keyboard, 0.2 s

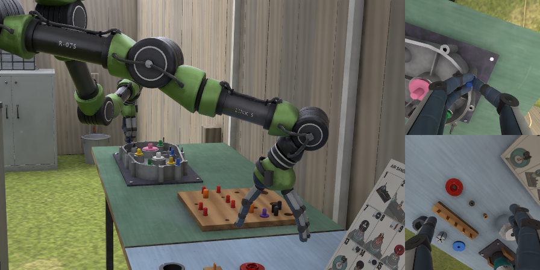R 160 433 1145, 0 100 -1, 90 0 -44, 126, tips 0 -75 146, 12 74 147, -12 74 147. L -292 483 2261, 4 100 -7, -47 8 88, 0, tips 0 8 145, 12 -7 146, -12 -8 147. Base. Camera 567, 1 20 98, 100 -3 0

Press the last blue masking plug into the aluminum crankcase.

L> f3
